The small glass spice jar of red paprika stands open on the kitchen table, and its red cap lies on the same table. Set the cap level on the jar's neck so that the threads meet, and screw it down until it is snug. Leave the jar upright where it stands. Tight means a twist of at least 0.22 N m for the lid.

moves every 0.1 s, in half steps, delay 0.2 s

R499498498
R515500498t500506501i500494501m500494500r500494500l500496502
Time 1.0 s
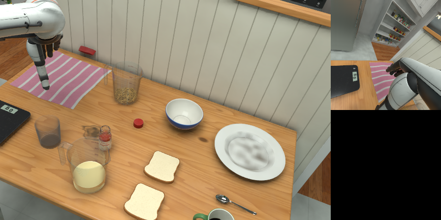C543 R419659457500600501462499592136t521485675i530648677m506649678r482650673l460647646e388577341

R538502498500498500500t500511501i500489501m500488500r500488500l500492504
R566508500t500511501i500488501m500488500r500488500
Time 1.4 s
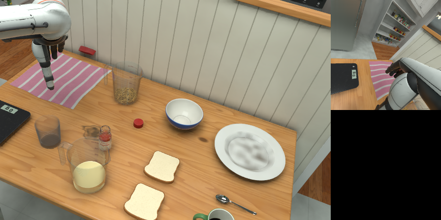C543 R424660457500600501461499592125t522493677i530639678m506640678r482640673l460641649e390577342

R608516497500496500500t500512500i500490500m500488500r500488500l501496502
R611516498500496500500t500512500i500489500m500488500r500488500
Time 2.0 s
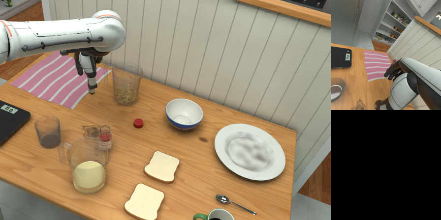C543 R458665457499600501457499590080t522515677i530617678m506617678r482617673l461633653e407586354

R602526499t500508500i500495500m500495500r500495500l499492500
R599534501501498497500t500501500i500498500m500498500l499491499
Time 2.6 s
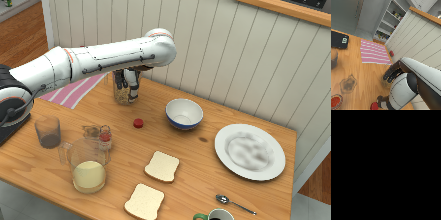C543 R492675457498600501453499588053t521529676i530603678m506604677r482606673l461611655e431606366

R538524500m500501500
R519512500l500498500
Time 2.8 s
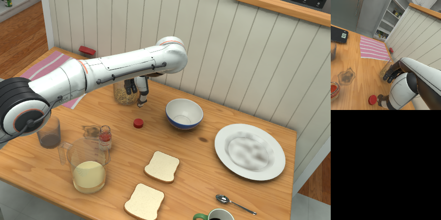C543 R499680458499600501452499588050t522532676i530602678m506604678r482606673l461612655e437615369

hold
hold
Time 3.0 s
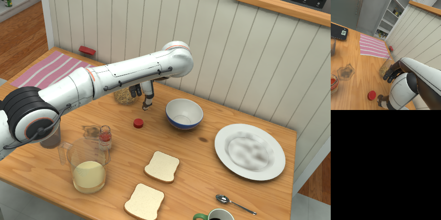C543 R502682458499600501452499588053t521530676i530604678m506605678r482606673l461609655e441622370

hold
hold
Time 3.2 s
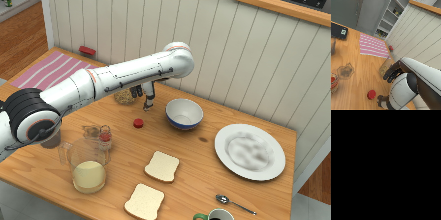C543 R503682458499600501452499588055t521528676i530605678m506605678r482606673l461609655e442624371

hold
R497498499
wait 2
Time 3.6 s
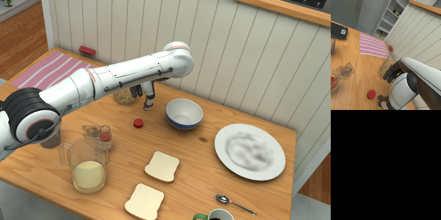C543 R503682458499600501452499588055t521528676i530605678m506605678r482606673l461609655e442623370

R496500498r500499500
R496520493t500502500i500499500r500497500l500497500
R495542491t501510499i500495500m500498500r500497500
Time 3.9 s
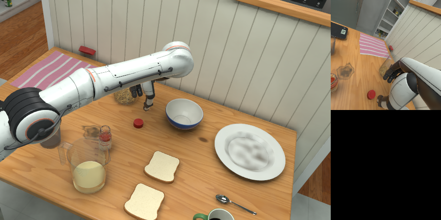C543 R503682458499600501452499588055t521528676i530605678m506605678r482606673l461609655e441623370

R494564490t500501500i500499500m500500501
R494574490t500510498i500495499m500496499
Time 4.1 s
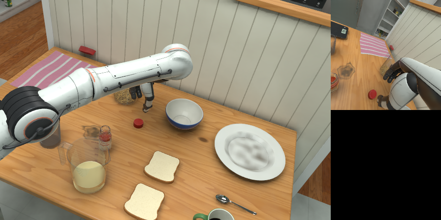C543 R503686457499600501452499588054t521530676i530604678m506605678r482604673l461607655e441622370

R496576493t499497501i500500501m500498500
R496568498i500500501
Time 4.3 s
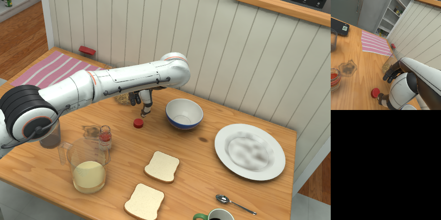C543 R502693457499600501452499588049t522533676i530602678m506604678r482603673l461606655e441621370

R497554499t500494501i500502500
R497536499
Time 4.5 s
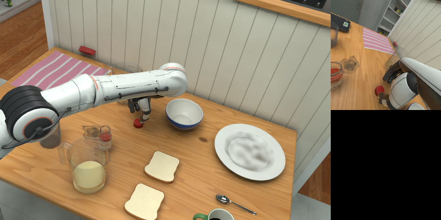C543 R502701456499600501452499588046t521535676i530601678m506602678r482603673l461606655e441621370

R499522498
R499516498
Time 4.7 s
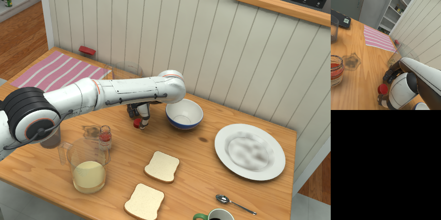C543 R502707456499600501452499588049t521531677i530602678m506602678r482603673l461606655e441623370

R499508498
hold
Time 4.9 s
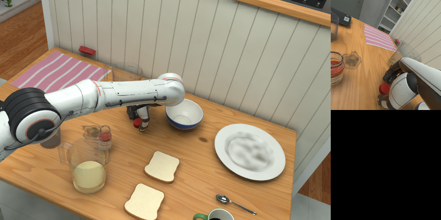C543 R502709456499600501452499588050t521531676i530602678m506602678r482603673l461606655e442623370

hold
R501498497t500505500i500496500m500494500r500494500l500494500
R502496496t500511500i500490500m500489500r500489500l500489500
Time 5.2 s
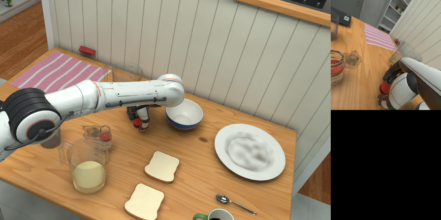C543 R502710456499600501452499588050t521531676i530602678m506602678r482603673l461606655e442623370

R502496496t500511500i500489500m500488500r500488500l500488500
Rt500510500i500490500m500495500r500495500l500495500
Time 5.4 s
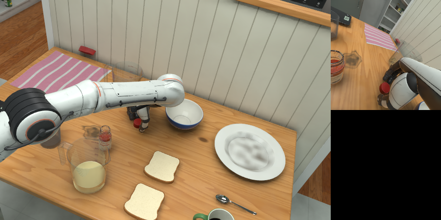C543 R502710456499600501452499588045t522533676i530600678m506599678r482600673l461602655e442623370

R499498498t500497500i500496500m500500499r500495500l500495500
R496496498t500503499i500500499m500498499
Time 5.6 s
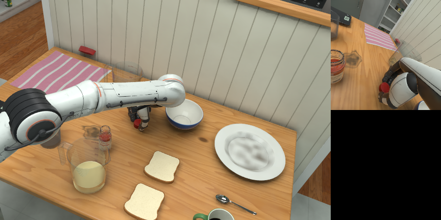C543 R502710456499600501452499588032t522539677i530593678m506593679r482591673l460594655e442623370

R493482492t500508498i500499499m500496499
R490464487500498500500t501508498m500497499
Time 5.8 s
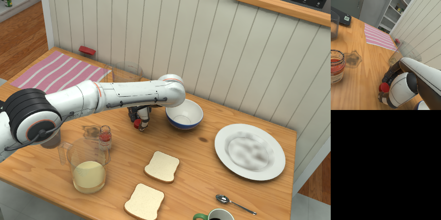C543 R502709456499600501452499588033t521537677i530591678m506593678r482590673l460592655e442623370

R488446484500486500500t500507498
R481438481500474500500t500507498i500496499m500496499
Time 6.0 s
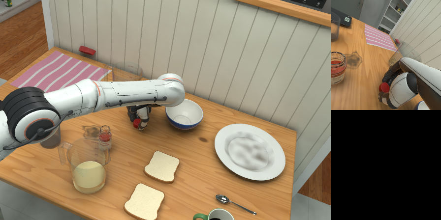C543 R502707455499600501452499588032t522539677i530592678m506593678r482588673l460591655e441622370

R473432474500468500500t500508498
R463428466498464501500t500510498i500495499m500495499
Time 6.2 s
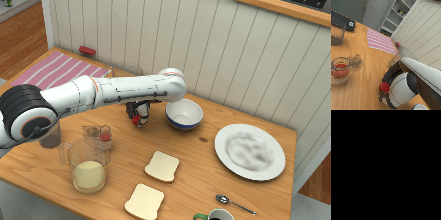C543 R500701453500600501446499584031t522540676i530593678m506593678r482588673l460591655e441620369

R456436459498460501500
R452446456498460501500t500511498i499494499m501494498r500499500l501499500
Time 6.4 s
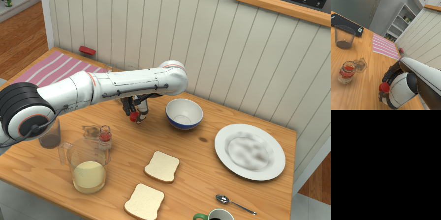C543 R498694450500600502436499577031t522540676i530592678m505593678r482588673l460591655e440618368

R447458448497462502500
R442468444495462503500r500499500
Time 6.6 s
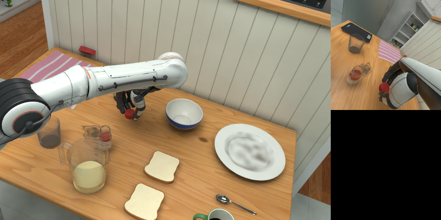C543 R494689447501600502428499569031t522541676i530592678m505593679r482588673l460591655e438615367

R446478446495466503500
R454482455495472503500
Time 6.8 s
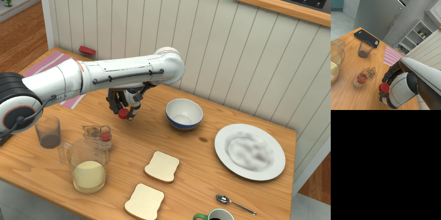C543 R489684442501600503418499558031t522540676i530592678m506593678r482587673l461590655e435610365

R466488467495478503500
R477492477497486502500
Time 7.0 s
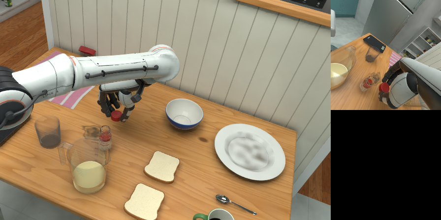C543 R484682437501600502412500547031t522540676i530592678m506593678r482587673l461590655e432605363

R487496487497492502500
hold
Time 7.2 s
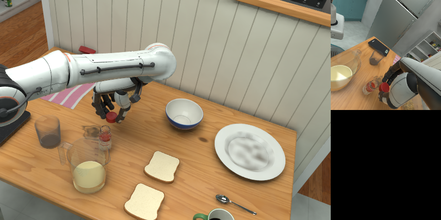C543 R480680433500600502408500539031t522540676i530592678m506593678r482587673l461590655e429602362

hold
Rt500507498i500496499
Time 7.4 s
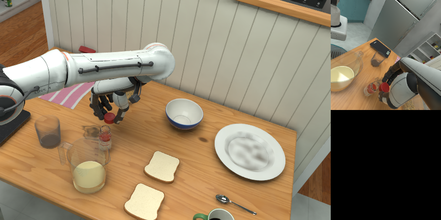C543 R479680431500600501407500536031t522540676i530592678m506593678r482587673l461590655e429601362

hold
hold
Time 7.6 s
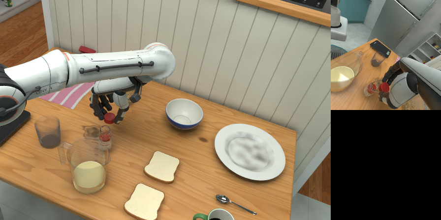C543 R479680431500600501407500536031t522540676i530592678m506593678r482587673l461590655e429602362

R486502492486500492500m500495498
R474506488475500485500
R469510488468500482500
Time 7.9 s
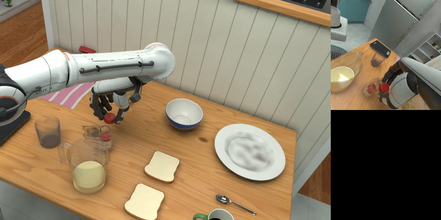C543 R479680431500600500407499536031t522540676i530592678m506592678r482587673l461590655e429602362

R478512490470502481500t500510498i500496499
R487514494481500488500t500511498i500495499
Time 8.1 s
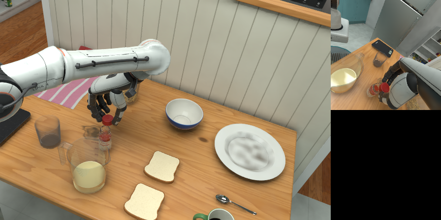C543 R476681430505599491407508536031t522540676i530592678m506592678r482587673l461590655e426601363

R495512496t500512497m500494498
R504506491500500500500
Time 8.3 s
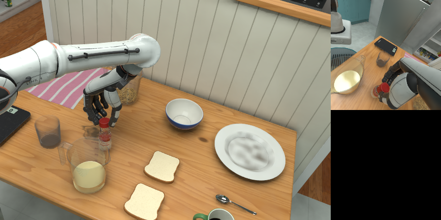C543 R474682428511597479408518535031t522540676i530592678m506592678r482587673l461590655e423600365

R506500487
R506498487508500505500t500511498i499494498
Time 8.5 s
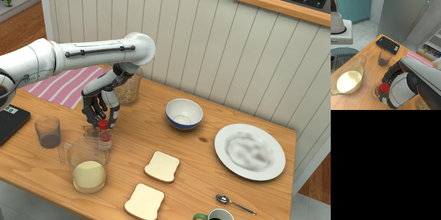C543 R474684428514596477408521534030t522540676i530592678m506592678r482587673l461590655e423600366

R504500488514500508500
R504502488518500510500
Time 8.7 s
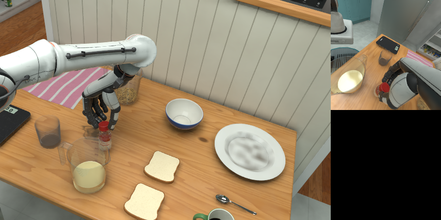C543 R475684426513596477408521534030t522540676i530592678m505592678r482587673l461590655e423600365

R504502491522500513500t500509498i500496499m501495498
R504502491523500514500t500508498i500497499
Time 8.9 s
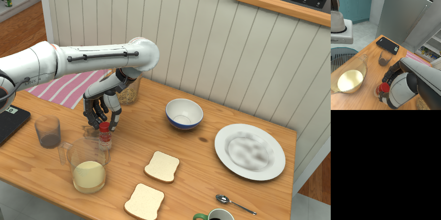C543 R475684425510598482408516535030t522540676i530591678m505592678r482587673l461590655e424599363

R503502493519500512500
R501504497514500508500
